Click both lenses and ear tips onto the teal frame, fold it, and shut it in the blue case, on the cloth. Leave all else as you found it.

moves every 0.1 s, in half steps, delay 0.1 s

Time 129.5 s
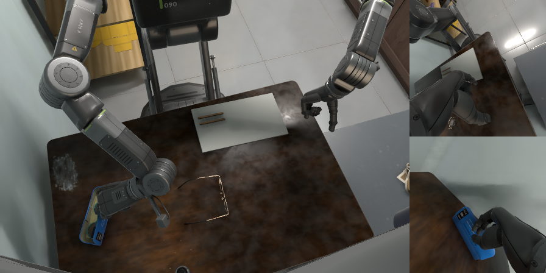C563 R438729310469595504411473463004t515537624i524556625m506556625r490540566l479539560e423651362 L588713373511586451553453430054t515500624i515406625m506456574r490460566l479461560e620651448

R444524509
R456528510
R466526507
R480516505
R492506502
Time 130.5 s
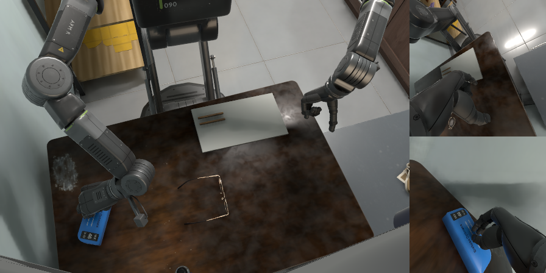C563 R425735312469595505411473463004t515537624i524556625m506556625r490540566l479539560e414653364 L588713373511586451553453430054t515500624i515406625m506456574r490460566l479461560e620651448

R490510502
R490510502
R492510502
R495512503
R496512502
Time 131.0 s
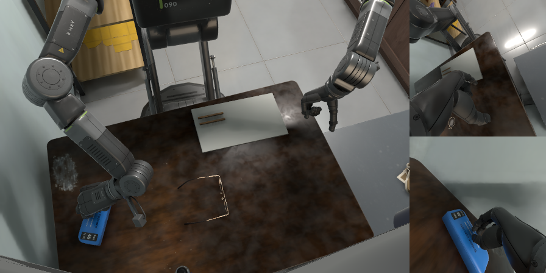C563 R424737312469595505411473463003t515538624i524556625m506556625r490540566l479539560e414654364 L588713373511586451553453430054t515500624i515406625m506456574r490460566l479461560e620651448

R498498501
Rt501497501
Rt501496501
Rt501497501
hold
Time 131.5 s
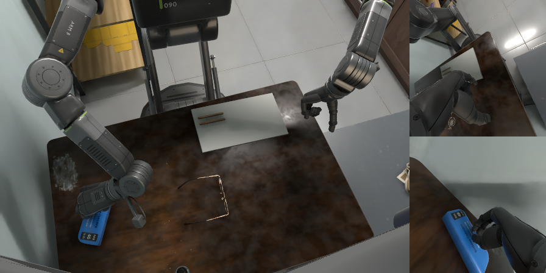C563 R424737312469595505411473463003t515538624i524556625m506556625r490540566l479539560e414654364 L588713373511586451553453430054t515500624i515406625m506456574r490460566l479461560e620651447

hold
R499482503
R499468503t501497501
R496468502t501499500
Rt500501499
hold
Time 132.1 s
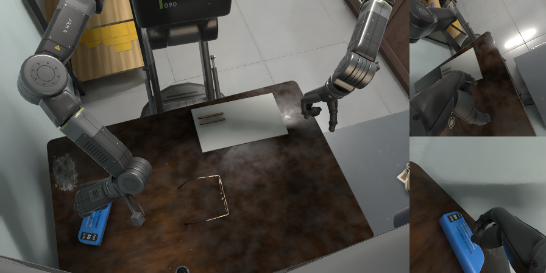C563 R424733312469595505411473463005t516536625i524556625m506556625r490540566l479539560e412652364 L588713373511586451553453430054t515500624i515406625m506456574r490460566l479461560e620651448

hold
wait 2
R499476503t499497500i500503500m500504500
R500452504t499491500i500509500m500509500
R503422512t500486500i500514500m500514500
R506410522t500483500i500517500m500517500
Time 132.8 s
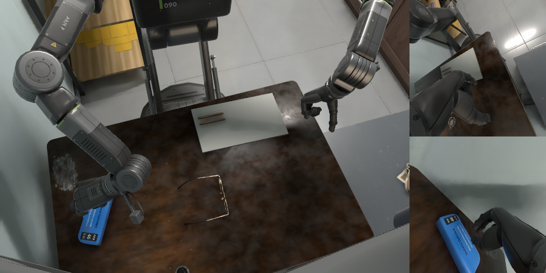C563 R424728312469595505411473463016t515532624i524562625m506562625r490540566l479539560e411649364 L588713373511586451553453430054t515500624i515406625m506456574r490460566l479461560e620651448

R510406526t500482500i500518500m500518500
R509414529t500482500i500518500m500518500
R507430525t500482500i500517500m500517500
R505446520t500482500i500514500m500517500
R503470512t500483499i500513500m500517499
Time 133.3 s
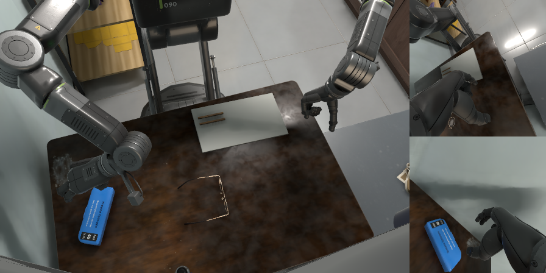C563 R426708318470595504411473463071t515504624i524590625m506590626r490540566l479539560e405637366 L588713373511586451553453430054t515500624i515406625m506456574r490460566l479461560e620651448

R500486504t500487499i500510500m500513500
hold
Ri500505499m500503500
hold
hold
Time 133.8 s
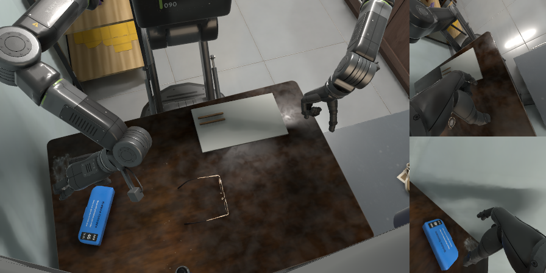C563 R427705319469595505411473463096t515488623i524605625m507606625r490540566l479539560e404635367 L588713373511586451553453430054t515500624i515406625m506456574r490460566l479461560e620651448

hold
hold
hold
hold
hold
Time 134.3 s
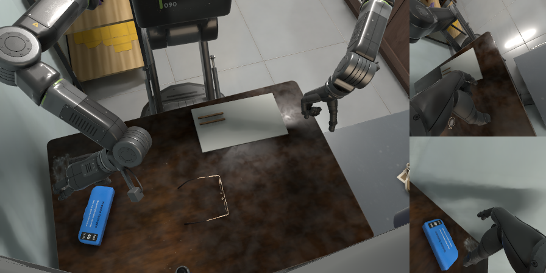C563 R427705319469595505411473463096t515488623i524606624m507606625r490540566l479539560e404635367 L588713373511586451553453430054t515500624i515406625m506456574r490460566l479461560e620651448

done
